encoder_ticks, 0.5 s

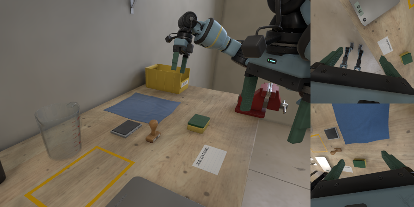R joints 82 93 -28 82 -75 106 -143, 388 -616 195, 22 24 -94, -63 -71 -33, 110. L joints 129 -2 -66 81 99 -115 88, 429 -60 237, 0 0 -100, 0 -100 0, 110. Torso joints 398. Camera 718 202 403, -24 -88 -40, -97 26 2
2985,3108,1729,2979,1194,3251,421,110,3521,2031,1302,2975,3177,740,3045,110,398

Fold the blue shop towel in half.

3089,2992,1607,2841,1038,3277,402,110,3516,2032,1300,2977,3176,742,3046,110,400
